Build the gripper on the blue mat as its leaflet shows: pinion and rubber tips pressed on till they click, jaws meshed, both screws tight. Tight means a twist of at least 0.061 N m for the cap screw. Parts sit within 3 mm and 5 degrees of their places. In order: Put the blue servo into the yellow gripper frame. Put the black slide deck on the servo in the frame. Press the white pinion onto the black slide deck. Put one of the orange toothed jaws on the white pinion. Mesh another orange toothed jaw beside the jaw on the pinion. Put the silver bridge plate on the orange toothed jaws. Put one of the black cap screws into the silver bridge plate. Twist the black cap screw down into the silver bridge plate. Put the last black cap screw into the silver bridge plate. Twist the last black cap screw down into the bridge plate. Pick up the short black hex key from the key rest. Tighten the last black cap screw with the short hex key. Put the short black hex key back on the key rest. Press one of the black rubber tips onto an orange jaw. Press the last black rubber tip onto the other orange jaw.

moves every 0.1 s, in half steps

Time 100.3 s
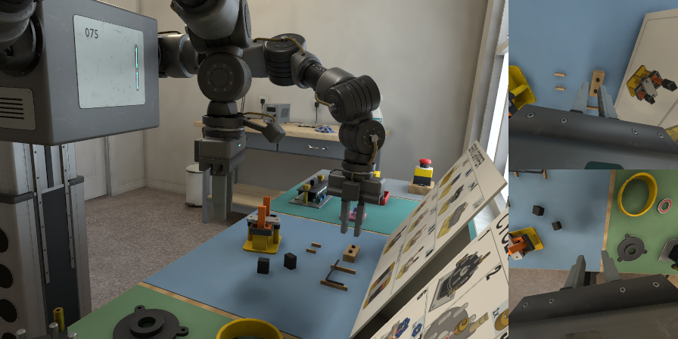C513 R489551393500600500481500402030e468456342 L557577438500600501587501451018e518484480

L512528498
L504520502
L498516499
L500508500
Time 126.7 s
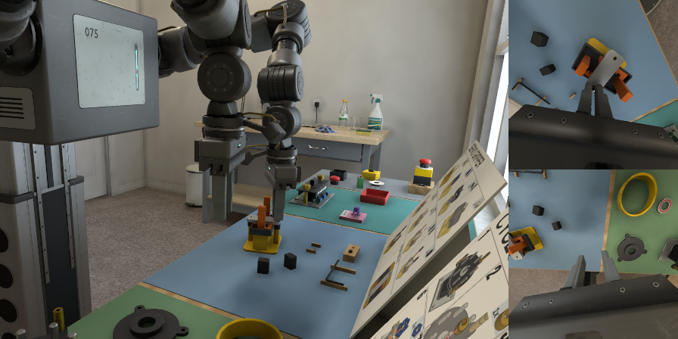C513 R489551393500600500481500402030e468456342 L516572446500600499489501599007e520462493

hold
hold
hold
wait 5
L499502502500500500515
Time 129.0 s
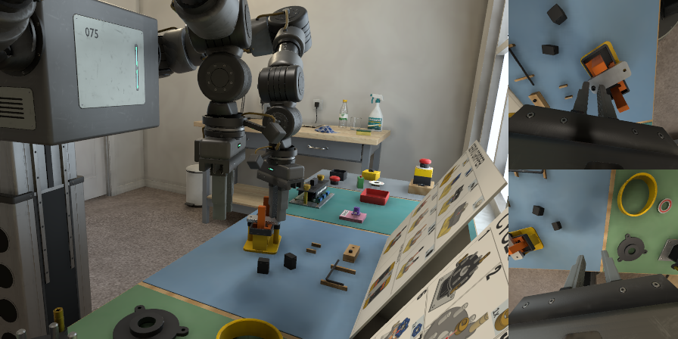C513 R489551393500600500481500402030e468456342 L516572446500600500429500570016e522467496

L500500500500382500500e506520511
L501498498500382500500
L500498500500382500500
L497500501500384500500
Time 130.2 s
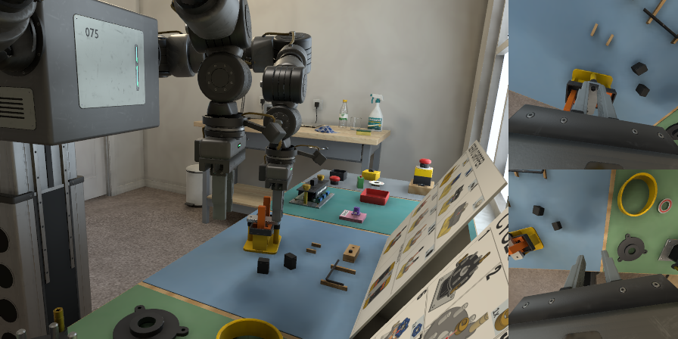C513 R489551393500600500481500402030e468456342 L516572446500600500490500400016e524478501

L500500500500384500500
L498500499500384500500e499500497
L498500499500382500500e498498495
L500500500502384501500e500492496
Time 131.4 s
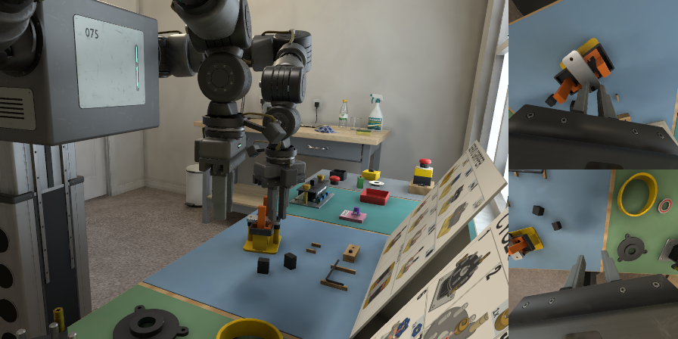C513 R489551393500600500481500402030e468456342 L516572446500600500582500558016e524477500

L501500503500458500500
hold
hold
L498500499
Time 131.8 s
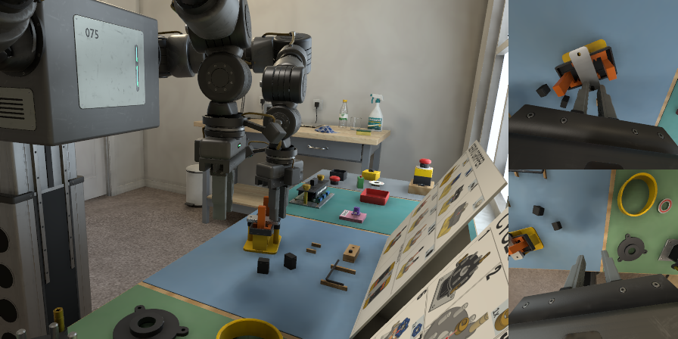C513 R489551393500600500481500402030e468456342 L516572446500600500569500572016e524478501

hold
hold
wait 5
L500498500
L500496500
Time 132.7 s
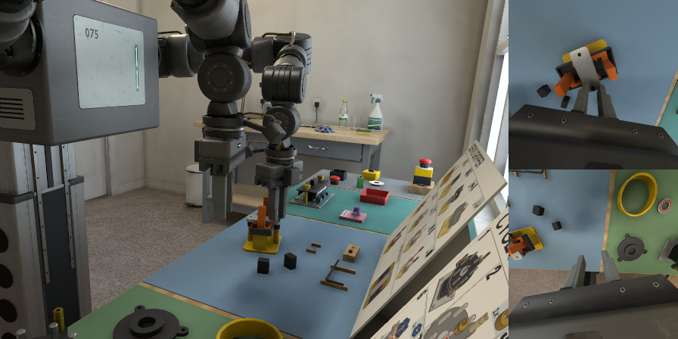C513 R489551393500600500481500402030e468456342 L516572446500600500570500572016e524478501

hold
hold
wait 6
L501500498
hold
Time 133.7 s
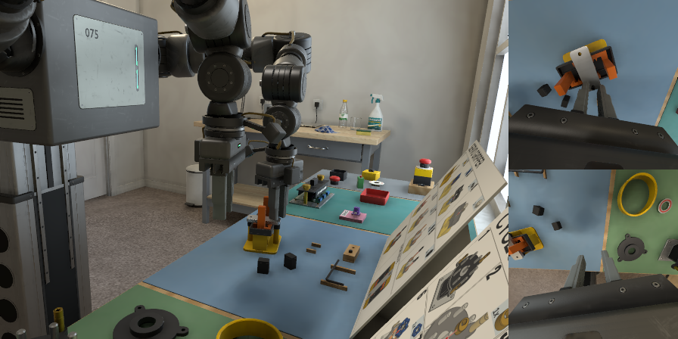C513 R489551393500600500481500402030e468456342 L516572446500600500570500572016e524478501

hold
hold
L500500500500500500484
hold
hold
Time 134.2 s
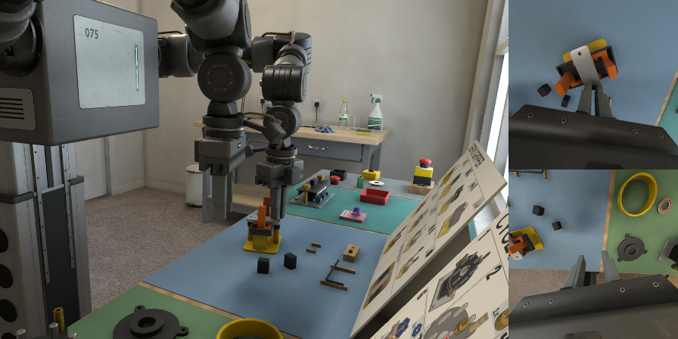C513 R489551393500600500481500402030e468456342 L516572446500600500570500572007e524478500

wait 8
L500502500
L500504500
hold
hold
L499506502500520500500
L499506502500542500500
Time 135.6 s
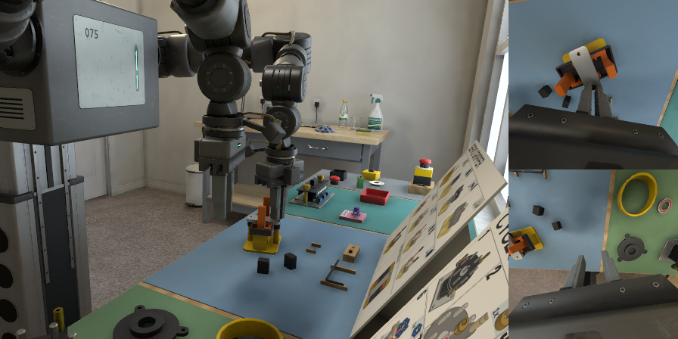C513 R489551393500600500481500402030e468456342 L516572446500600500575500566007e524478500

L499506502500570500500e499490497
L499506502500590500500
L499506502500604500500e497480492
L500506500502608501500
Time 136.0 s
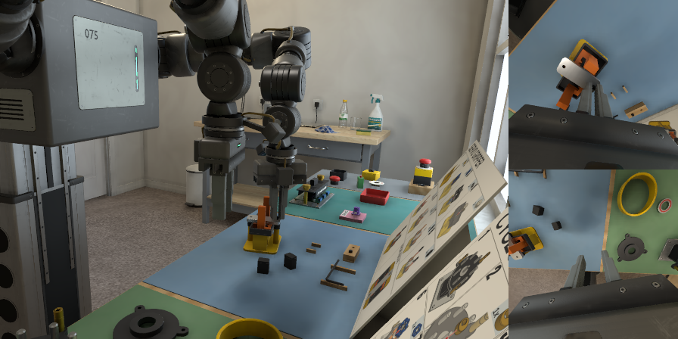C513 R489551393500600500481500402030e468456342 L516572446500600499599500514007e524475500

L500506500502606501500
L502506501500604500500
L502506501500606500500e496478490
L502504501500606500500
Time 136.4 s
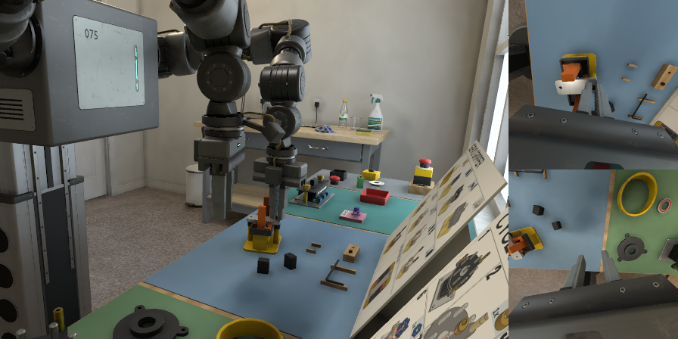C513 R489551393500600500481500402030e468456342 L516572446500600500585500447007e523471498

L502504501500606500500
L502506501500606500500
L502506501500606500500
L502506501500608500500e494480484
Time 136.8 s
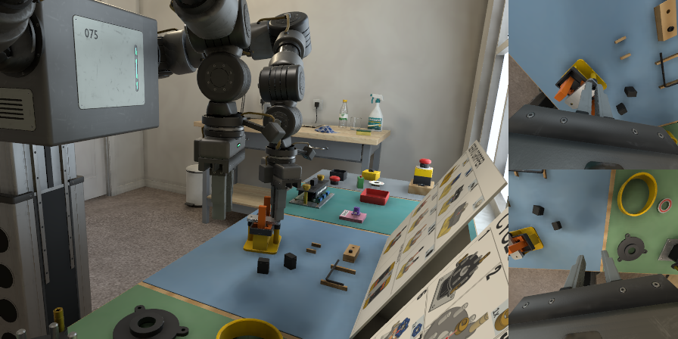C513 R489551393500600500481500402030e468456342 L516572446499600500531500405007e522468496

L500506500500608500500
L500506500498606499500
L500506500498606499500
L503506499498606499500
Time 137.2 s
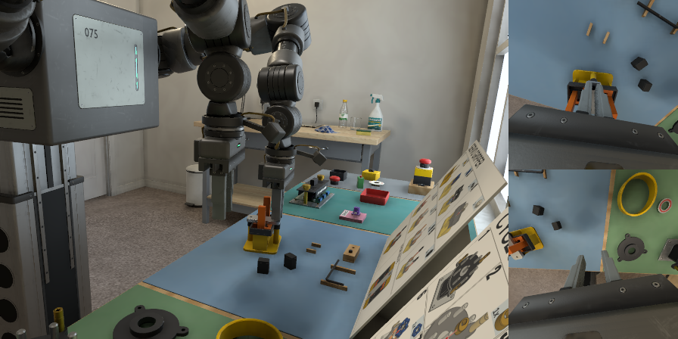C513 R489551393500600500481500402030e468456342 L516572446500600500463500407007e521464494

L503506499500606500500e499502493
L501506498500604500500
L502506496500588500500
L502506496498566499500e503510503
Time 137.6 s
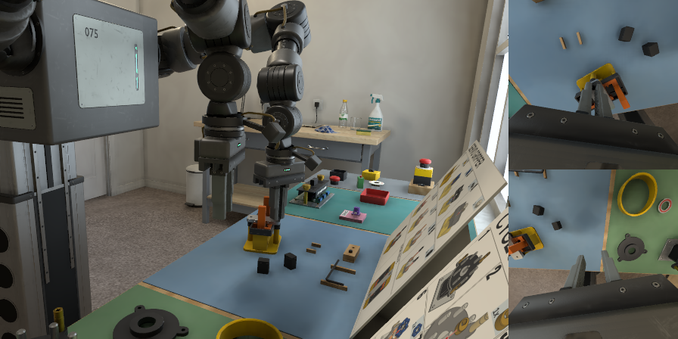C513 R489551393500600500481500402030e468456342 L516572446500600501416500446007e520462493

L502506496498538499500
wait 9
L501508498
hold
hold
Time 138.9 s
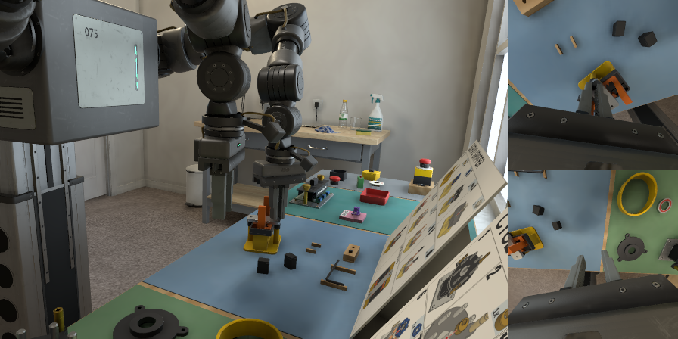C513 R489551393500600500481500402030e468456342 L516572446500600500410500456007e521464494

L501510498500514500500
L501510498500528500500
L501510498500546500500
L501510498500558500500
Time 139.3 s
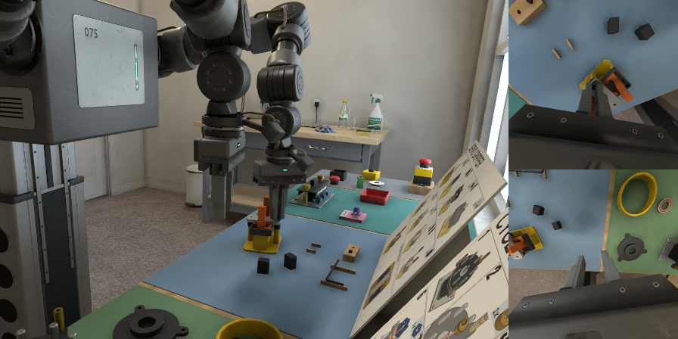C513 R489551393500600500481500402030e468456342 L516572446500600500404500471007e521463493

L501510498499566502500e501508498
L501508498499568502500e504514506
L499508497499558502500e504512506
L499508497500544500500e501506498
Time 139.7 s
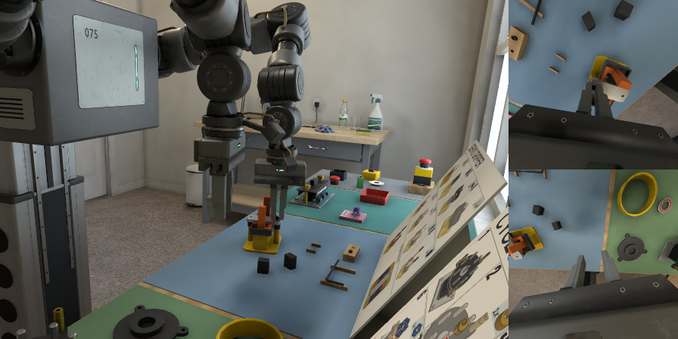C513 R489551393500600500481500402030e468456342 L516572446500600500401500512007e521463494

L499508497500524500500
L499508497500510500500
hold
hold
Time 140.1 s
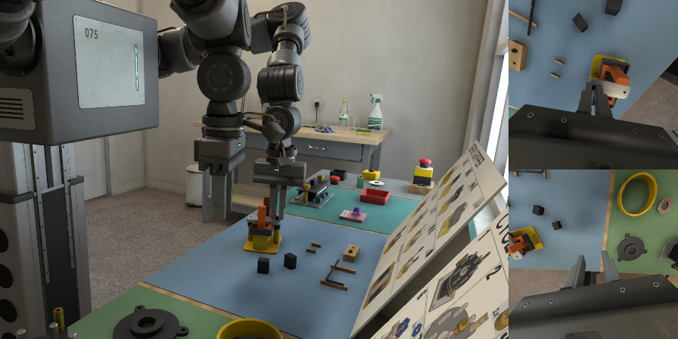C513 R489551393500600500481500402030e468456342 L516572446500600500403500522007e521463493

hold
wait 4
L499510497499514502500
L499510497499528502500
L499510497500546500500
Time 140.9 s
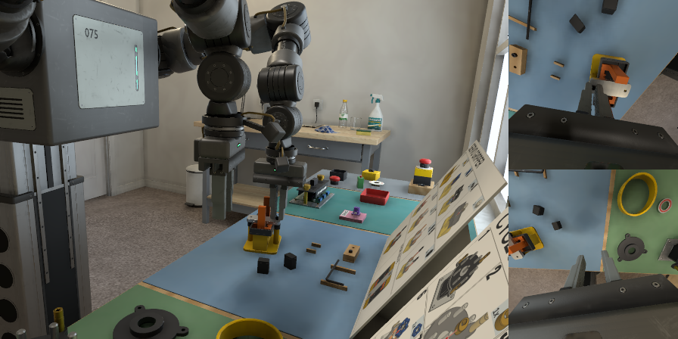C513 R489551393500600500481500402030e468456342 L516572446500600500405500530007e520463493

L499510497498560499500e503510503
L498508499500568500500e505516504
L498508499499568502500e503508503
L498508499499556502500
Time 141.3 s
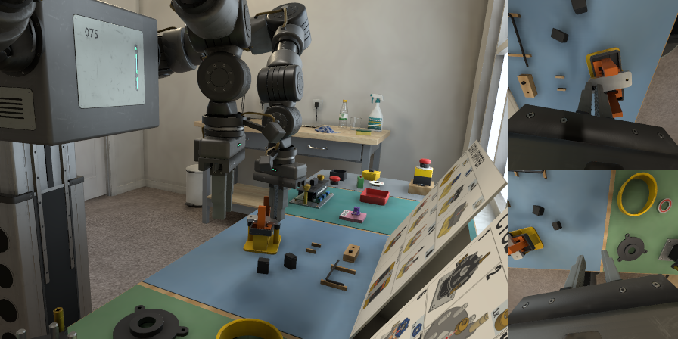C513 R489551393500600500481500402030e468456342 L516572446501600500424500565007e521463493

L498508499499542502500
L498508499500524500500
hold
hold
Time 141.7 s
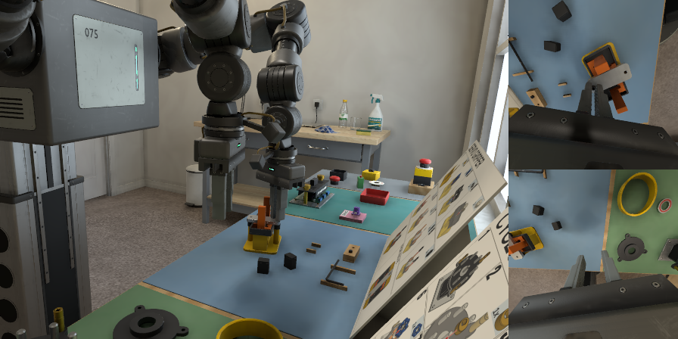C513 R489551393500600500481500402030e468456342 L516572446501600500438500579007e520462493

hold
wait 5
L498508499499514502500
L498506499499528502500e503510503
L498506499499546502500e505518504
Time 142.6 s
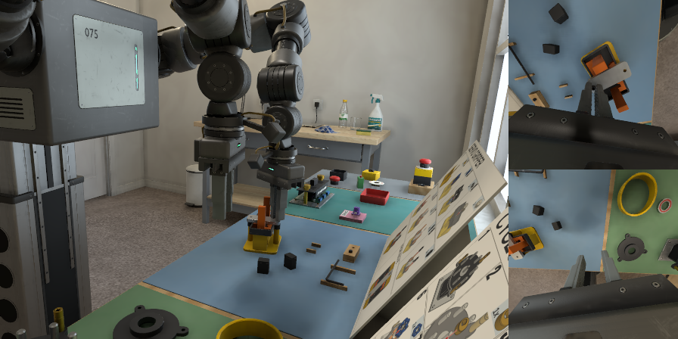C513 R489551393500600500481500402030e468456342 L516572446500600500448500585007e521463494

L498506499500558500500
L498508499500566500500
L500508500500568500500
L500508500502558501500
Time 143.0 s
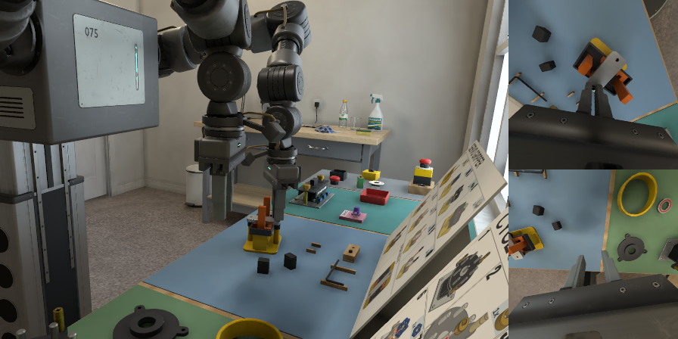C513 R489551393500600500481500402030e468456342 L516572446500600500482501598007e520462493

L500508500502544501500
L500506500500524500500
L500506500500510500500
hold
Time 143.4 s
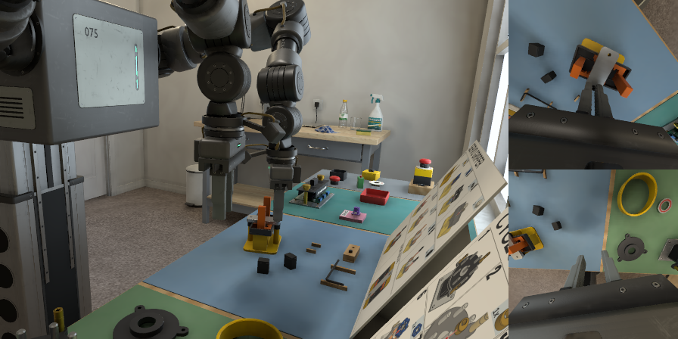C513 R489551393500600500481500402030e468456342 L516572446500600500501500600007e520461492

hold
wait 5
L500504500499500502514
L500502500499500502509
hold
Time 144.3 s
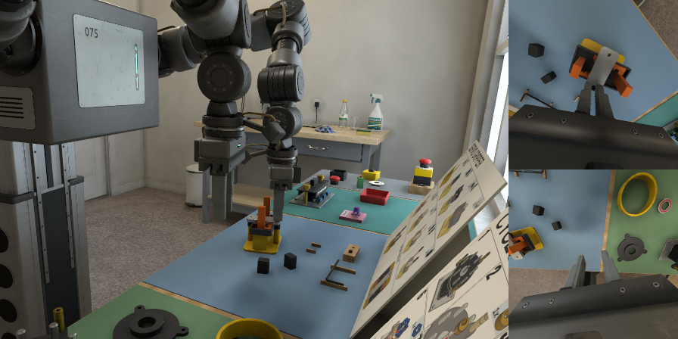C513 R489551393500600500481500402030e468456342 L516572446500600500502500600017e520462492

L500500500
hold
hold
hold
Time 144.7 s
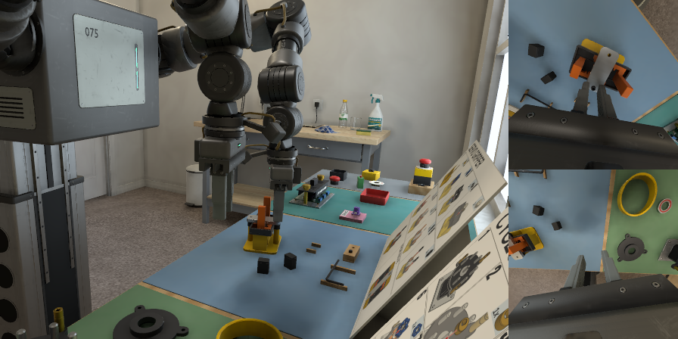C513 R489551393500600500481500402030e468455342 L516572446500600500502500600016e520462492

hold
L500500500500480500500
L500498500500454500500
L500500500500422500500
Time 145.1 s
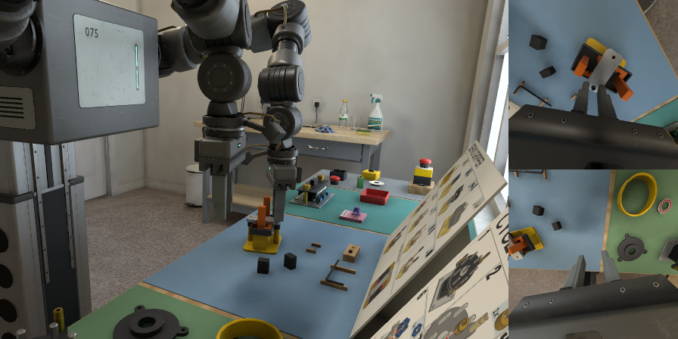C513 R489551393500600500481500402030e468455342 L516572446500600500483500599016e520462493

L500500500500400500500
L500500500500386500500
L500498500501384498500
L498500499500382500500e505520509
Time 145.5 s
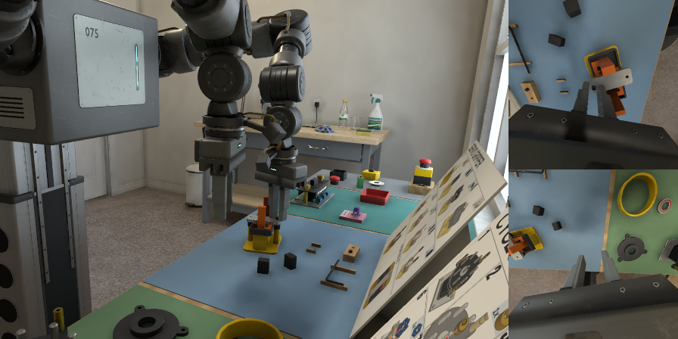C513 R489551393500600500481500402030e468455342 L516572446500600500421500561016e522466496

L498500499500382500500
L500500500500384500500
L500502500500384500500
L501502503500384500500
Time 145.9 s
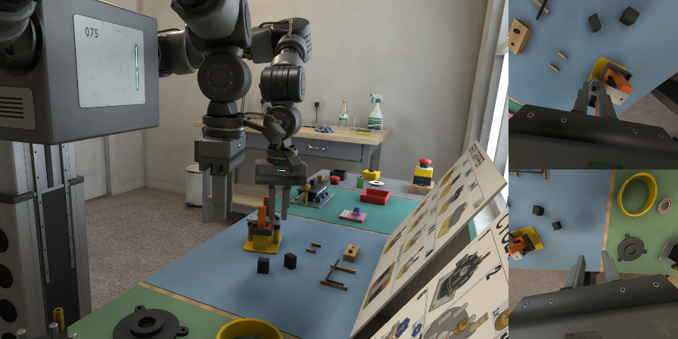C513 R489551393500600500481500402030e468456342 L516572446500600500401500489016e523471498

L499502502500382500500e503520508
L499500502500382500500
L498500499500384500500
L498500499500384500500
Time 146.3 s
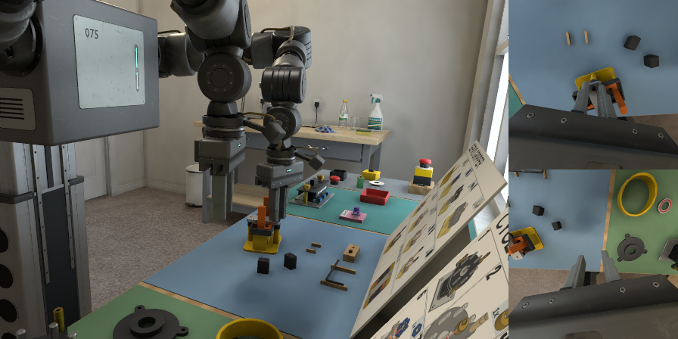C513 R489551393500600500481500402030e468456342 L516572446500600500437500422016e524475500

L500500500500384500500
L499500502500384500500e503518508
L499500502502388501500e502500501
L498500499500404500500e497492492
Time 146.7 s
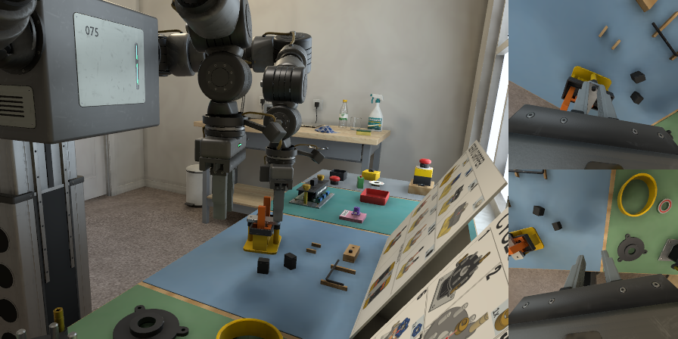C513 R489551393500600500481500402030e468455342 L516572446500600500507500400016e524478501

L498500499500428500500
L500498500500458500500
hold
hold
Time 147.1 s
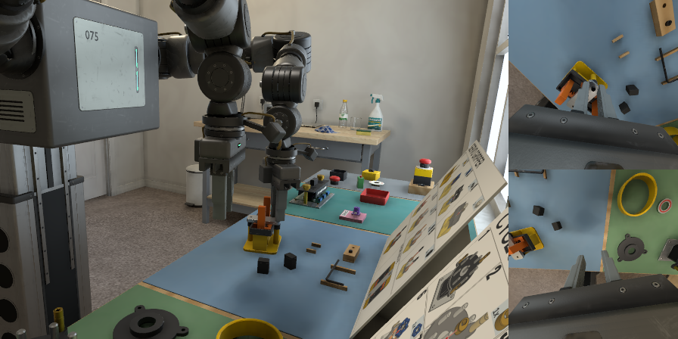C513 R489551393500600500481500402030e468456342 L516572446500600500533500405016e524478501

hold
hold
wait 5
L499500497
hold
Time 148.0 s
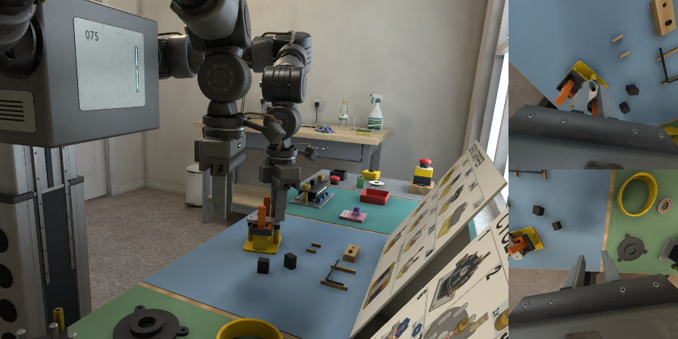C513 R489551393500600500481500402030e468456342 L516572446500600500532500405016e524478501

L499500497
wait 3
L500500500500500500484
hold
hold
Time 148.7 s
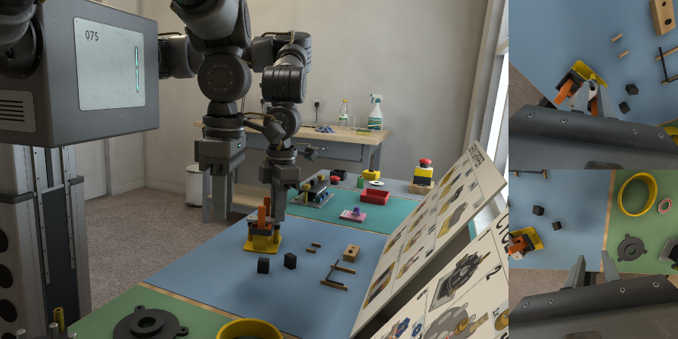C513 R489551393500600500481500402030e468456342 L516572446500600500532500405014e524478500

hold
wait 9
L498504499
L497506501
hold
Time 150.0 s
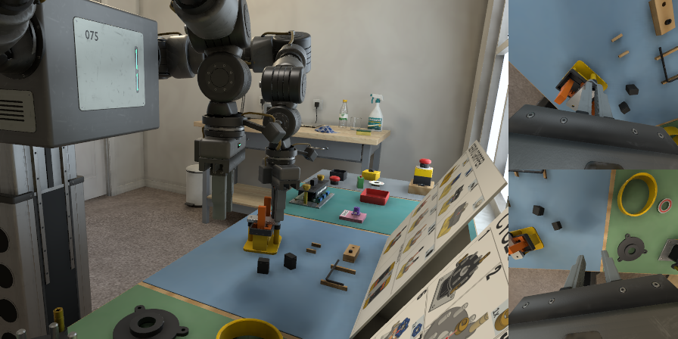C513 R489551393500600500481500402030e468456342 L516572446500600500532500405007e524478500

hold
L497506501500516500500
L498506499500534500500
L498506499502558501500
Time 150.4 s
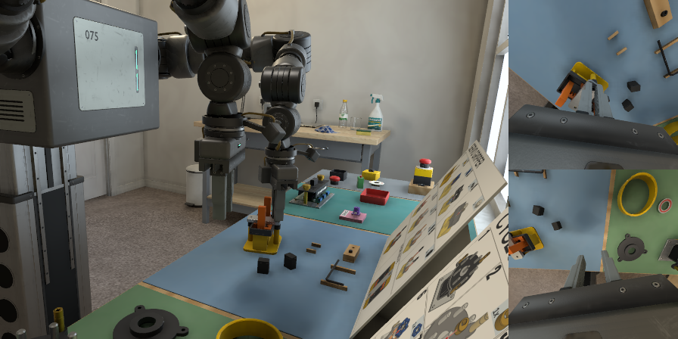C513 R489551393500600500481500402030e468456342 L516572446501600500519500402007e524477500

L498506499502576501500
L498506499499586502500
L498506499499586502500
L498506499499572502500e497486492
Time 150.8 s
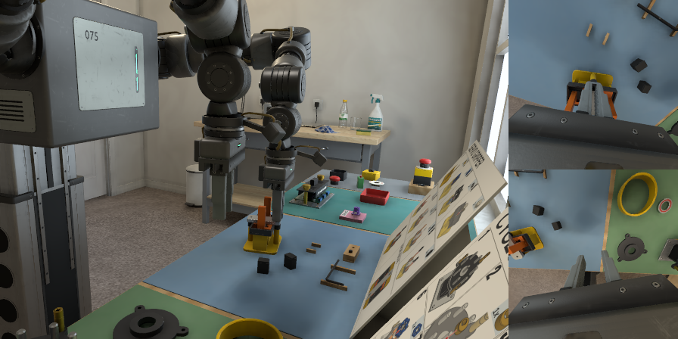C513 R489551393500600500481500402030e468456342 L516572446500600500466500406007e523475499

L498506499500556500500
L498506499500532500500
L498506499500514500500
hold
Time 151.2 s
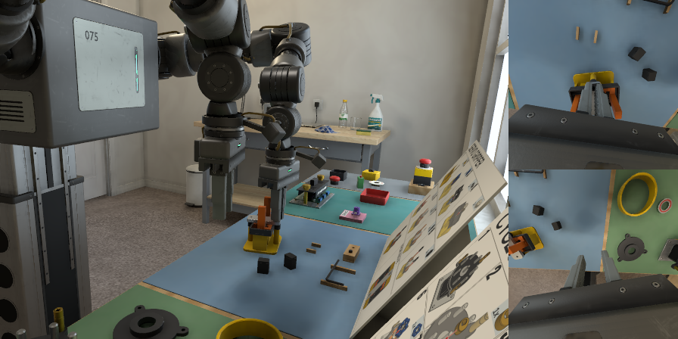C513 R489551393500600500481500402030e468456342 L516572446500600500449500414007e523473498

hold
hold
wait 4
L498506499500518500500
L500506500500536500500
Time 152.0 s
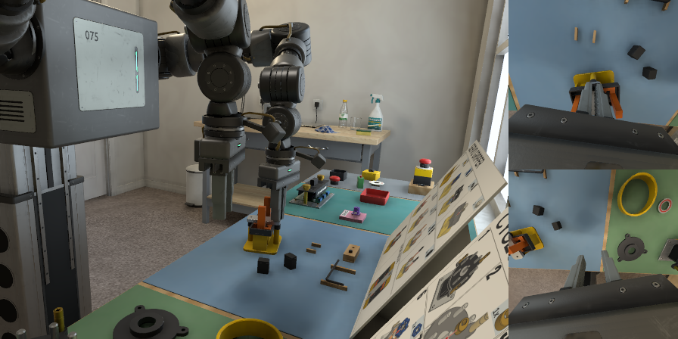C513 R489551393500600500481500402030e468456342 L516572446501600500443500418007e523473498

L499506502500560500500
L499506502499574502500
L499506502502586501500
L498506499502586501500
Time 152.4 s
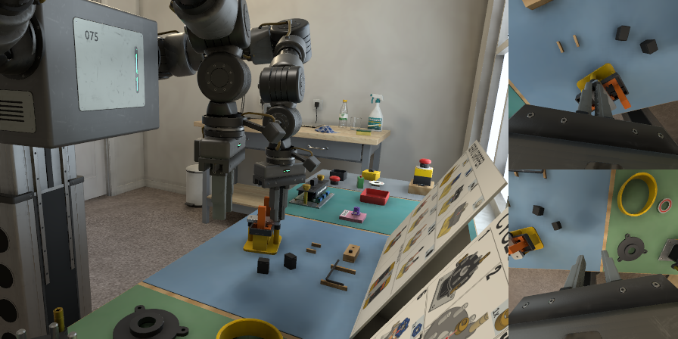C513 R489551393500600500481500402030e468456342 L516572446500600500411500454007e523471498

L497506501500572500500
L499506502499554502500e498492495
L499506502499532502500
hold
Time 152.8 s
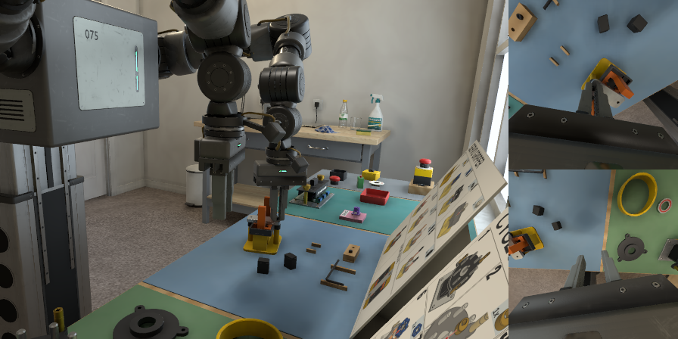C513 R489551393500600500481500402030e468456342 L516572446500600499401500484007e522469497

hold
hold
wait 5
L499506502502516501500
L497508501502536501500
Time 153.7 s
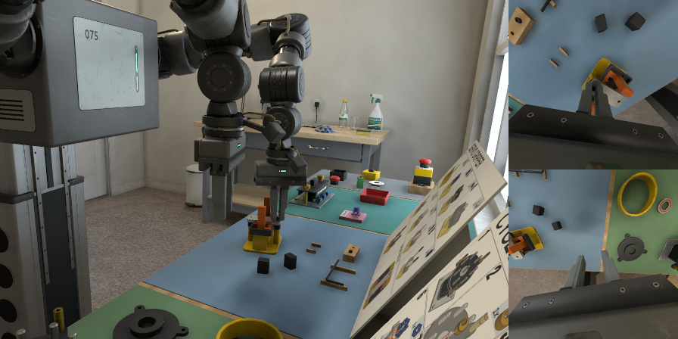C513 R489551393500600500481500402030e468456342 L516572446500600500400500490007e522469497

L497508501500560500500
L497506501500576500500
L497506501500586500500
L497506501502586501500e494486484
